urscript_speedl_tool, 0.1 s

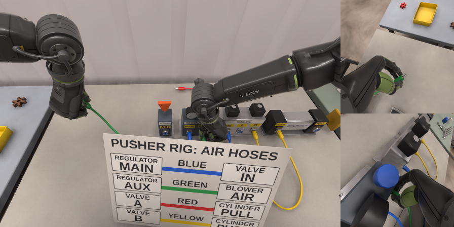R 128 542 306, -30 95 -6, 95 30 5, 9, tips 16 34 124, 24 57 125, 10 57 125, -11 43 56, -22 42 51. L -249 366 316, 8 85 51, 59 -45 66, 10, tips 15 -34 124, 24 -58 125, 6 -59 125, -10 -43 56, -22 -42 51. Base. Camera 599, 0 79 61, 100 0 0

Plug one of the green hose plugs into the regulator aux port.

speedl(in_tool([0.021, -0.004, -0.005, 0.00, 0.00, 0.00]), a=5) # right
rq_move(255) # right
set_thumb([0.000, 0.000, 0.000]) # right
set_index([0.000, 0.000, 0.000]) # right
set_middle([0.000, 0.000, 0.000]) # right
set_ring([0.000, 0.000, 0.000]) # right
set_little([0.000, 0.000, 0.000]) # right
speedl(in_tool([0.000, 0.000, 0.000, 0.00, 0.00, 0.00]), a=5) # left
rq_move(255) # left
set_thumb([0.000, 0.000, 0.000]) # left
set_index([0.000, 0.000, 0.000]) # left
set_middle([0.000, 0.000, 0.000]) # left
set_ring([0.000, 0.000, 0.000]) # left
set_little([0.000, 0.000, 0.000]) # left
set_base([0.000, 0.000, 0.00])
